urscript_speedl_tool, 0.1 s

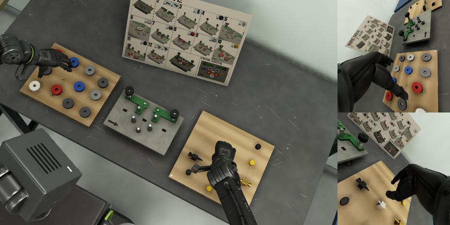R 256 1285 349, 1 100 6, 28 -6 96, 12, tips 13 22 104, 13 56 105, 5 36 62, -9 34 56, -17 33 50. L -282 1252 613, 0 100 0, -95 0 -30, 81, tips 13 10 103, 18 -89 104, 3 -90 105, -11 -90 102, -24 -88 86. Base. Camera 1396, 7 93 36, 100 -8 0

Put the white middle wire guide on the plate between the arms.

speedl(in_tool([-0.057, -0.035, 0.085, -0.05, -0.06, 0.38]), a=5) # right
rq_move(215) # right
set_thumb([-0.007, -0.061, 0.011]) # right
set_index([-0.015, 0.069, 0.014]) # right
set_middle([0.003, 0.000, 0.015]) # right
set_ring([0.011, -0.001, 0.003]) # right
set_little([-0.002, -0.003, 0.014]) # right
speedl(in_tool([0.000, 0.000, 0.000, 0.00, 0.00, 0.00]), a=5) # left
rq_move(0) # left
set_thumb([0.000, 0.000, 0.000]) # left
set_index([0.000, 0.000, 0.000]) # left
set_middle([0.000, 0.000, 0.000]) # left
set_ring([0.000, 0.000, 0.000]) # left
set_little([0.000, 0.000, 0.000]) # left
set_base([0.000, 0.000, 0.00])
